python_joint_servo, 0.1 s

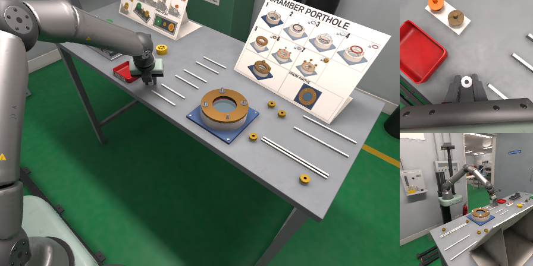R joints -43 48 -28 86 53 36 123, 645 311 15, 30 30 -91, 70 -71 0, 20. Torso joints 505. Base. Camera 174 -328 621, 50 41 -76, 66 -75 2
arm.servo_j([-0.750, 0.830, -0.495, 1.504, 0.916, 0.625, 2.140])
arm.gripper.move(0.020)
torso.move(0.505)
base.move(0.000, 0.000, 0.000)

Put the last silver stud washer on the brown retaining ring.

arm.servo_j([-0.760, 0.811, -0.512, 1.500, 0.898, 0.649, 2.159])
arm.gripper.move(0.018)
